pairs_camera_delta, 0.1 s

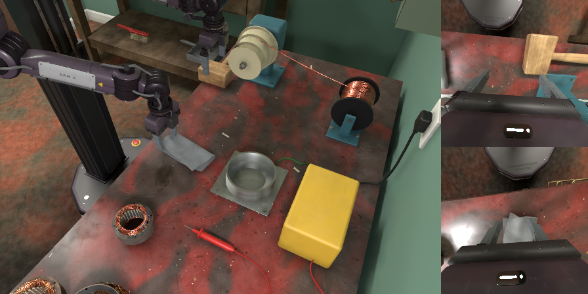R -167 -25 989, 0 66 76, 49 -66 57, 62. L -20 -289 1078, 0 65 76, 46 -67 58, 110. Camera 762, -1 -65 -76

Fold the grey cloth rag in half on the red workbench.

R: position x=+2 y=-2 z=+0 rotation rx=+0.0 ry=-0.5 rz=-0.9 | L: position x=+0 y=+0 z=+0
